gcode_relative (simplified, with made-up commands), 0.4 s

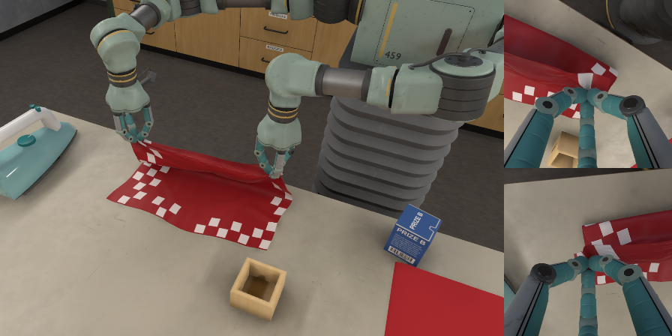R 413 -571 109, -1 1 -100, 57 82 1, 1, tips 0 -8 147, 7 5 147, -7 5 147. L 387 -222 111, 0 -2 -100, -85 53 -1, 0, tips 0 7 146, 7 -5 148, -7 -6 148. Camera 1005 -60 699, -69 -24 -68, -37 93 5

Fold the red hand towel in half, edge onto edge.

T1 G91 G1 X39.3 Y6.4 Z-48.1 A0.2 B0.1 C0.2 S38.5
T2 G91 G1 X38.6 Y7.3 Z-48.0 A0.3 B0.1 C0.3 S41.3
